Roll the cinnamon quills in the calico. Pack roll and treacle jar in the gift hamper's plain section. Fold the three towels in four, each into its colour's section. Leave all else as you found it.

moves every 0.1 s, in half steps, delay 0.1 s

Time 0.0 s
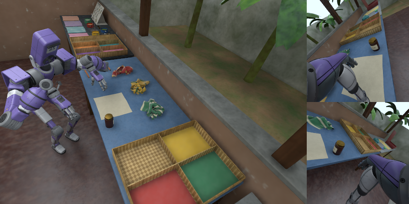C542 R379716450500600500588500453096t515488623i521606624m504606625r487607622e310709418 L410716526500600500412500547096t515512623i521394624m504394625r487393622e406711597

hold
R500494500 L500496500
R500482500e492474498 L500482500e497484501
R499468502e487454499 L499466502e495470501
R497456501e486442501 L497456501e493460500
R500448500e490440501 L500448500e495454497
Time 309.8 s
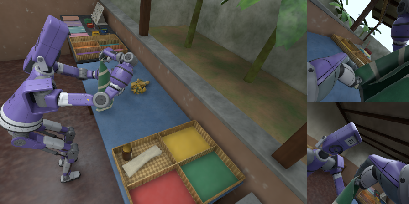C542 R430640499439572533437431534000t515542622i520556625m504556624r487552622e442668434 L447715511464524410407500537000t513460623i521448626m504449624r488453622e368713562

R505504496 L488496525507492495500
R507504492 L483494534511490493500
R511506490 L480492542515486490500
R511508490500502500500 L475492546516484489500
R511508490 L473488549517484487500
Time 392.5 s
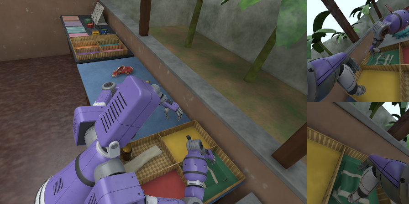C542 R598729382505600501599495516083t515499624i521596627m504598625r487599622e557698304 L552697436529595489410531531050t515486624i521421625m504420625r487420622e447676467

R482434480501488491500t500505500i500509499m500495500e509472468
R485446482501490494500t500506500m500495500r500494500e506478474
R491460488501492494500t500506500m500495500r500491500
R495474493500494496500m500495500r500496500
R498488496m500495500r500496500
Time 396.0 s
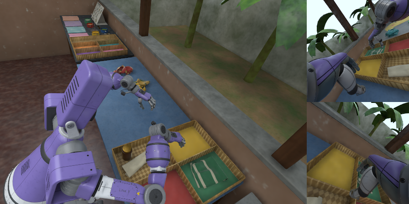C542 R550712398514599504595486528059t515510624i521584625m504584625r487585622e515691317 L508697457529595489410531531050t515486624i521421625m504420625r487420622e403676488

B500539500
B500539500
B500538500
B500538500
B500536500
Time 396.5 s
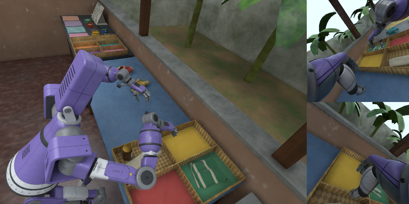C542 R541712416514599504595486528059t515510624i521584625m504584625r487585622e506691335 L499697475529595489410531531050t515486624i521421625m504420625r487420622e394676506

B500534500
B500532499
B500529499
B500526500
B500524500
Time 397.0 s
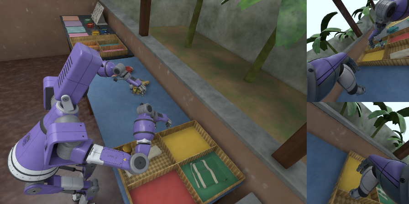C542 R533712432514599504595486527059t515510624i521584625m504584625r487585622e498691351 L492697491529595489410531532050t515486624i521421625m504420625r487420622e387676522

B500520500
B500516500
B500511500
B500507500
hold
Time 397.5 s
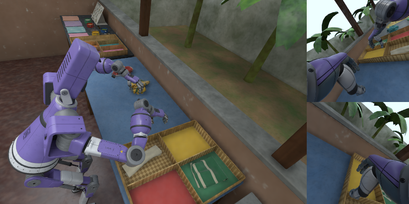C542 R529712441514599504595486527059t515510624i521584625m504584625r487585622e494691360 L487697500529595489410531532050t515486624i521421625m504420625r487420622e382676531

B500502500
B501504500
B502508500
B503511500
B504514500
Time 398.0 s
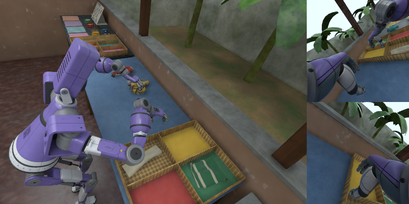C542 R529712443514599504595486527059t515510624i521584625m504584625r487585622e493691362 L487697502529595489410531532050t515486624i521421625m504420625r487420622e382676534

B505518500
B505521500
B506523500
B507525500
B507528500
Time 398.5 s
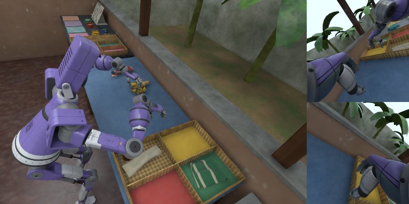C542 R526712454514599504595486527059t515510624i521584625m504584625r487585622e491691375 L484697513529595489410531532050t515486624i521421625m504420625r487420622e379676546

B508530500
B509533501
B509534501
B509536500
B510537500
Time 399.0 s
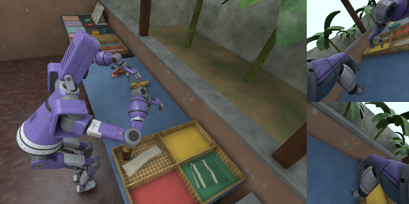C542 R523712470513599504595486528059t515510624i521584625m504584625r487585622e488691389 L481697529529595489410531531050t515486624i521421625m504420625r487420622e376676560

B510538500
B510539500
B511540500
B511541500
B511540500
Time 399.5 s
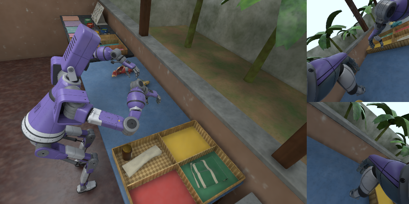C542 R519712491514599504595486528059t515510624i521584625m504584625r487585622e484691410 L477697549529595489410531531050t515486624i521421625m504420625r487420622e372676581

B510540500
B510539500
B510539500
B510538500
B510536500
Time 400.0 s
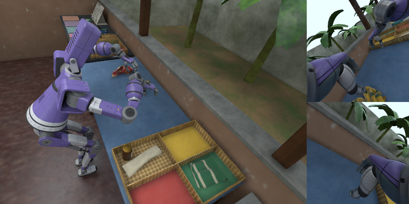C542 R515712512514599504595486528059t515510624i521584625m504584625r487585622e480691431 L473697571529595489410531531050t515486624i521421625m504420625r487420622e368676602

B509534500
B509533500
B508531500
B508528500
B507526500
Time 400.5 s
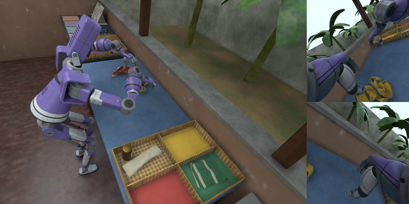C542 R511712531514599504595486528059t515510624i521584625m504584625r487585622e476691450 L469697590529595489410531531050t515486624i521421625m504420625r487420622e364676621

B506523500
B505520500
B505518500
B504515500
B503511500
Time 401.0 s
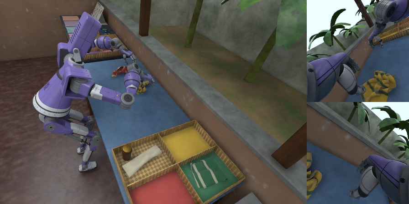C542 R509712543514599504595486528059t515510624i521584625m504584625r487585622e474691462 L467697602529595489410531531050t515486624i521421625m504420625r487420622e362676633

B502508500
B501505500
hold
hold
hold
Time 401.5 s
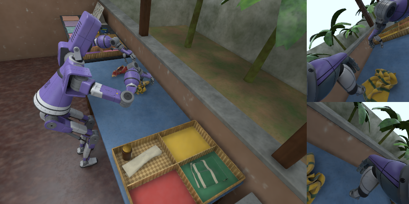C542 R508712547514599504595486528059t515510624i521584625m504584625r487585622e473691466 L466697606529595489410531531050t515486624i521421625m504420625r487420622e361676637

R495502509501500498500t500503500i500497500m500497500r500496500 L488498512
R489504519500502496500t500505500m500499500r500493500 L477494528500502500500
R480506535501504494500t500502500m500498500r500499500 L460490548501504503500
R474506545502504492500t500505500i500495500m500495500r500496500 L448488565502506504500
R470510552502506492500t500504500i500495500r500495499 L439488573501506503500
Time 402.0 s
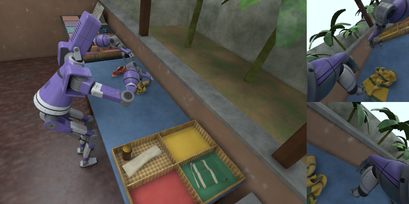C542 R506713551516599504595483526054t515513624i521582625m504582625r488581622e473692469 L462696611528595489411530533050t515486624i521421625m504420625r487420622e356675637

R468512555502506492500t500507500i500495500m500493500r500492499 L437488572501506503500
R467516560501506494500t500504500i500495500m500495500e493506563 L438488575501506503500
R470516559501506494500t500504500i500496500m500495500r500495500e490502564 L442490571501506503500
R469518561500508496500t500503500i500496500m500495500r500496500 L444496567
R469520561500508500500t500504500i500496500m500495500r500496500 L449502560502502501500
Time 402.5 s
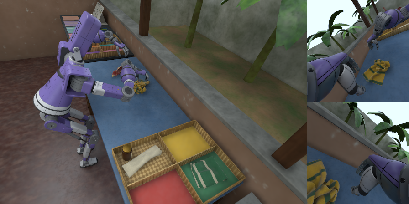C542 R498716566523597505595477521039t515519624i521574625m504574625r487573621e471695485 L445693630526596489412528538050t515486624i521421625m504420625r487420622e343672636

R469528565501508503500t500504500i500496500m500495500r500496500 L452510558502502501500
R469532570501510503500t500504500i500496500m500495500r500496500 L453514556500504500500
R468536571500512504500t500504500i500496500e466502578 L454520554
R466538570499510506500t500504500i500496500m500497500r500497500e462498577 L455522553499502502500
R469540570500510507500t500504500i500496500m500498500e463490571 L459524550
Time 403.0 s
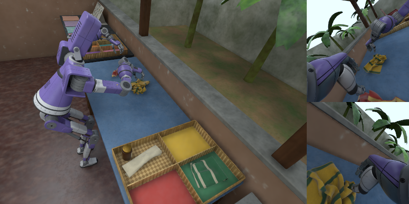C542 R490724583521598503597479512027t515525624i521568625m504566625r488567621e464697505 L432695646526596488413528540050t515486624i521421625m504420625r487420622e335671634

R472546564500510507500t500504499i500498500r500497500e465480568 L464524546
R476546558500508507500t500510497i500495499m500496499e467474560 L469524537502502501500
R479544548500506507500t500504500i500497500m500497500r500497500e469476549 L475518531
R485540533500506507500t500502500i500499500m500499500e473482538 L483512520
R489540526500504507500t499496502m500500501e477488531 L490508513
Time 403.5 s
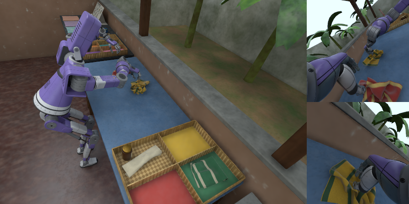C542 R482735599514599500599486504013t516534623i521562625m504562625r488563621e454692522 L423701657525596488413528542050t515486624i521421625m504420625r487420622e332670634

R493540517501500505500t499500500i500499500m500499500e483500520 L495504504
R496542511501500505500t501507498i500495499m500497499
R498542508500500507500t500502500i501500500m500499500
R498542508500500507500t500499500i500501500m500501500
R499536506500500504500t500496502i500502501
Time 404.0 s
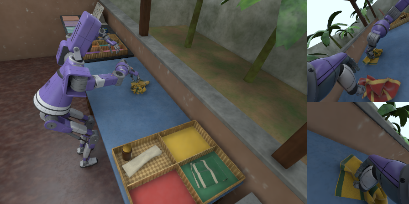C542 R480747604508600500600492502009t515536623i521560625m504560625r488562621e449692527 L422702658525596488413527542050t515486624i521421625m504420625r487420622e332670634

R500534504500500504500t500498501
R500526504
R500518500501500503500
hold
Rt501499500
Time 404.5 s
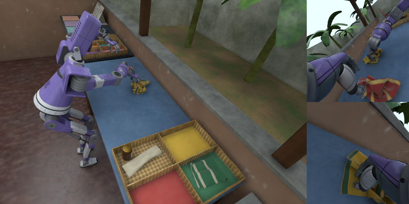C542 R480754605505600500600495502014t514533624i521562625m504562625r488562621e445695529 L422702658525596488413527542050t515486624i521421625m504420625r487420622e332670634

hold
Rt501498500
hold
R498508499500498500500
R493506496500496500500t501498501
R488506493500490500500m499499501
R481506489500486500500
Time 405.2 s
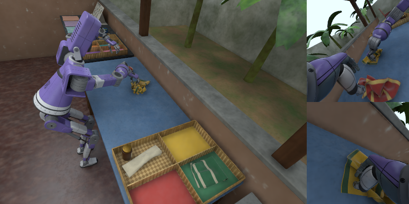C542 R479754604504600501600496504013t516534624i521562625m504562625r488562621e447696527 L422702658525596488413527542050t515486624i521421625m504420625r487420622e332670634

R476504486499482502500t500495502
R471504483499478502500t499495501
R470506480500476500500
R470506480498476499500
R472506481497478501500m501500500e524502467
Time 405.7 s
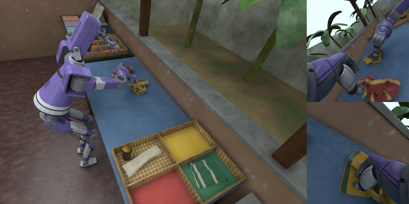C542 R473754601504600502598495521014t516532624i521562625m503561626r488562621e453698520 L422702658525596488413527542050t515486624i521421625m504420625r487420622e332670634

R473506479499478502500t499496501m501500499e524500470
R475506479499478502500
R475506476499476502500t498496501
R475506476499474502500
R474506473499472502500t498495501
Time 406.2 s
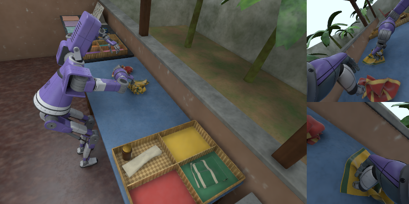C542 R466754597504600502592496540014t516533624i521562625m504561625r488562621e459699512 L422702658525596488413527542050t515486624i521421625m504420625r487420622e332670634

R475504471500472500500
R476504470498474499500
R478504471498474499500t499495501
R478504471499472502500
R476504470499472502500e518492462
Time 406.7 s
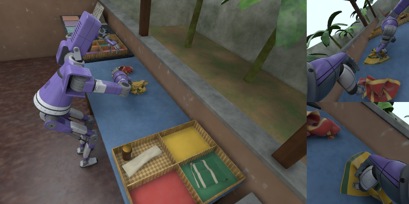C542 R460754590504600503579495561014t515532624i521562625m504561625r488562621e464699502 L422702658525596488413527542050t515486624i521421625m504420625r487420622e332670634

R476504470500474500500e517488466
R479504469500476500500e514496464
R477506468499476502500t500496501e512498463
R475506467499476502500
R473506463498474499500
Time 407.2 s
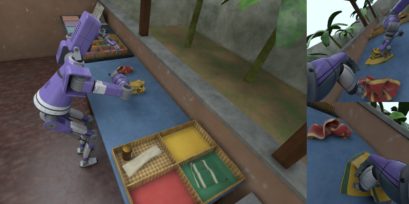C542 R454754583503600504563495578015t514531625i521562625m504561625r488562621e468698492 L422702658525596488413527542050t515486624i521421625m504420625r487420622e332670634

R473506459498472499500
R473506459499472502500
R473506459499474502500t501495501
R475506460500474500500
R477506461500476500500e509488461
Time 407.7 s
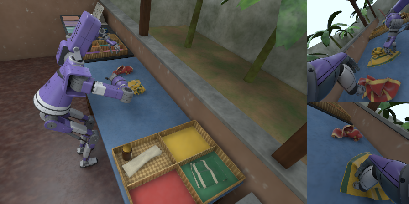C542 R447754573502600504543496590014t514532624i521562625m504561625r488562621e471696482 L422702658525596488413527542050t515486624i521421625m504420625r487420622e332670634

R478506462499478502500
R481504468499480502500
R484504472497484501500
R487506479498488499500
R490506485500490500500
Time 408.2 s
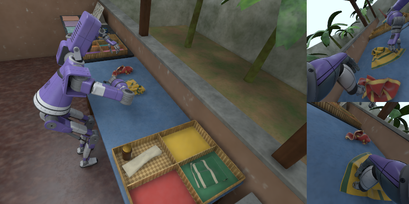C542 R442754565501600504525496597014t515532624i521562625m504561625r488562621e473693474 L422702658525596488413527542050t515486624i521421625m504420625r487420622e332670634

hold
R499506495
hold
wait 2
L510506492500502500500t500498500i500502500m500503500r500502500
L521512484500504500500t500496500m500501500r500505500
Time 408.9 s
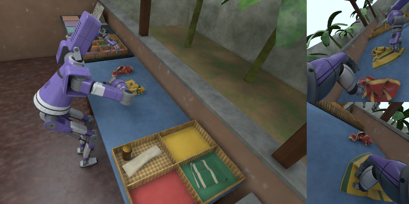C542 R441754563501600504520496598014t515532624i521562625m504561625r488562621e473693472 L422702658525596488413527542050t515486624i521421625m504420625r487420622e332670634

L535522472501506503500t500498500i500502500m500502500r500502500
L546530462502506504500t500496500i500505500m500505500r500505500
L556538452502508504500t500496500
L561544448504510505500t500496500i500505500m500505500r500505500e543518509
L566548443503512506500t500496500i500504500m500504500r500504500e549518508
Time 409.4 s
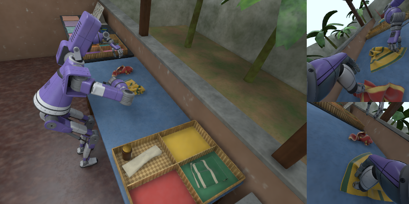C542 R441754563501600504520496598014t515532624i521562625m504561625r488562621e473693473 L433710649521597488415524548039t515481624i521427625m504426625r487426622e338674635

L567546442503510506500t500496500i500505500m500505500r500505500
L564546442504510505500t500496500
Rt501495501 L560546445504510505500t500496500i500504500m500504500r500504500
L554546448502510504500t500496500
L552548447504508505500t500497499i500502499r500503500
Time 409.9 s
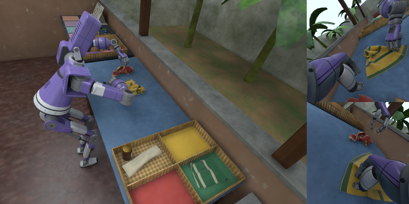C542 R441754563501600504520496598014t515532624i521562625m504561625r488562621e473693473 L449722634515598490419518556027t515475624i521433625m504433625r487432622e352680636

L549548448504508505500t500499500i500502500m500502500
L546546448504508505500t500499500i500501500m500501500r500502500
L544546449504508505500t500495499i500503499m500502499
L543546451506508506500t500497500i500503500m500503500r500502500e553516489
L536544458504506505500i500501500m500501500e548512489
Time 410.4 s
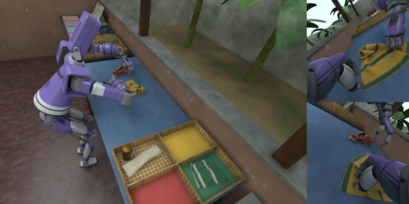C542 R441754563501600504520496598014t515532624i521562625m504561625r488562621e473693472 L462735620509599492423512563020t515471624i521436625m504435625r487435622e367687635

L532540465504506505500t500496499i500502500m500502500r500502500
L522540474504504505500t500498500i500501500m500502500
L516536481503502502500t500497500m500501500
L506532490502500501500t499502501m500501500
L502530497502500501500t499500500
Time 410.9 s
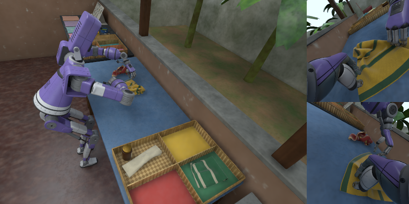C542 R441754563501600504520496598014t515532624i521562625m504561625r488562621e473693472 L468746613505600495425507566015t516468624i521438625m504438625r487438622e377690631

L501528498503500502500t500494498i500504499m500503499
L501526498t500499500i499500500m500501500
L501524498502500501500t501496499i500502499
L501520498t501494499i500502500m500501500
L501514498t500503501i500499501m500499500
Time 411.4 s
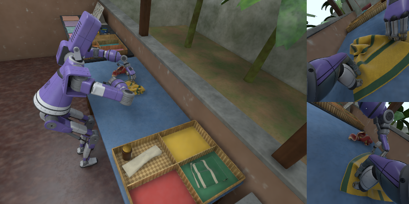C542 R441754563501600504520496598014t515532624i521562625m504561625r488562621e473693472 L468753612503600497425505566010t515465623i521440624m504439625r487438622e378693630

L501510498i500498501
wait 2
L499504502
hold
Lt499504501
R501506494 L497504501501498503500
R503506490500498500500 L493504500501494503500t499505501
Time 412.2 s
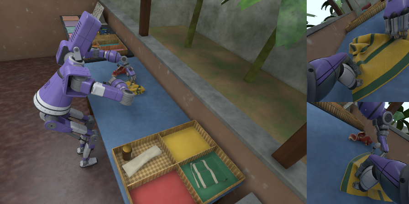C542 R441754563501600504520496598014t515532624i521562625m504561625r488562621e473693472 L468754612503600497425504566012t515466624i521439625m504438625r487438622e379694630

R505506487500496500500 L486504504500488500500
R507504483500494500500 L480504502500484500500t500505501
R509504480498492499500 L476504502500480500500
R513504478500490500500t498495501 L474504501500478500500
R514504476500490500500 L470504499500476500500t501504501
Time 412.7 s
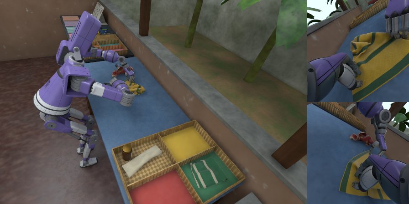C542 R443754559501600504514496599015t517531625i521562625m504561625r488562621e473690467 L464754612503600498416504554014t514468624i521439625m504438625r487438622e371692632

R515504474500490500500t498496500 L471506497500476500500e463484511
R514504476498490499500t498496500 L473506495498476499500
R513504478500492500500t498497500 L473506495497478501500
R514504480500492500500t498497501 L472506493499480502500t502504502
R511504481500492500500t499502500i500498499r500496500 L474506489500480500500
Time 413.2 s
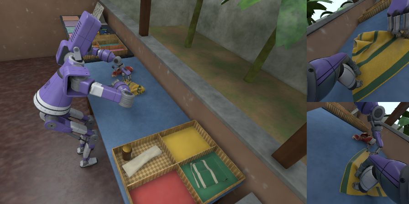C542 R446754554500600505507495600016t515530624i521562625m504561625r488562621e474687462 L457754611504600498407504537014t514468624i521439625m504438625r487438622e364690634

R512504479500492500500t500507499i500495499m500499500r500494500e501480482 L474506489500480500500
R512504479499492502500 L472508488499480502500
R513502482498492499500m500498500 L470508487499480502500t502505501
R512502484498494499500t499499500r500498500 L469508486499480502500
R510502483500494500500r500498500 L470506485500482500500
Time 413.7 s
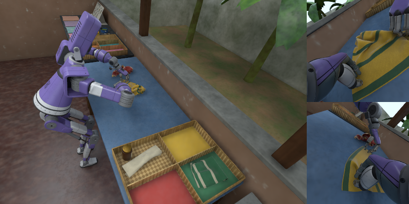C542 R449754549500600504499496600004t516539623i521557624m504560625r488556621e474682456 L450754608504600499402504518013t514467625i521439625m504438625r487438622e356689635

R511502481500492500500t499496501 L471506486500482500500t503506501
R511502481500492500500i500501500 L471506486500480500500
R511502481500492500500t500496501 L469506486499480502500
R511502481499492502500 L466508483499480502500
R511502481499492502500 L466508478500478500500t501505500
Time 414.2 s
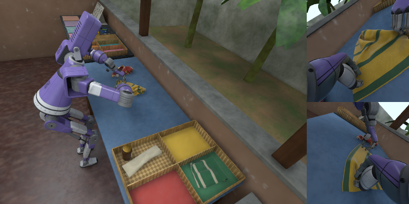C542 R452754544500600504492496600006t516537623i521558624m504559625r488554621e473678452 L443754605504600500400504501015t516468625i521439625m504438625r487438622e350689634

R514502480500490500500t499496501 L463508472500476500500
R515502479500490500500 L463506469500476500500t501506501
R513502478498490499500 L464506467499476502500e492506498
R513502478498490499500 L465506468499476502500t500501500i500501500r500505500
R511502481500492500500 L470506468500478500500t500494499i500504499m500502500r500506500
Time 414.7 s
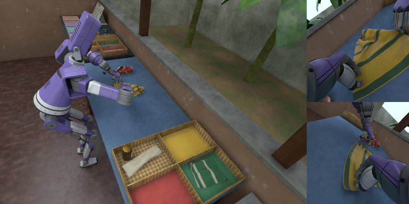C542 R455754539500600504484496599007t515536623i521558624m504559625r488554621e473673450 L435754598504600501402504482015t516469624i521439625m504438625r487438622e347690634

R512502484500494500500i500501501 L472504469498480499500
R507502488500496500500e497500494 L480504479498486499500
R505502491500496500500e496508491 L487504486500492500500r500502500
Rt500497501 L493504491t500502500
Lt500503501
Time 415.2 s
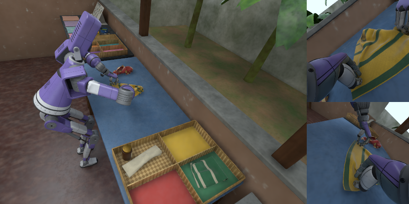C542 R457754536500600504479496598008t515536623i521559626m504559625r488554621e472670447 L430754592505600501405505469006t515462623i521442625m504440625r487444622e347693633

Li500500501r500501500
Lt500503501
hold
Lr500501500
hold
L498506499
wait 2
Lt500503501 B498499500
B490494500
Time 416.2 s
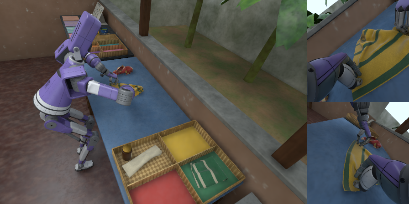C542 R457754536499600504479496598008t515536623i521559625m504559625r488554621e472670447 L429754592505600501405505469008t515464623i521442625m504440625r487446622e347694633

L498506499 B479488500
B469482500
B459476500
B452472500
B447469500
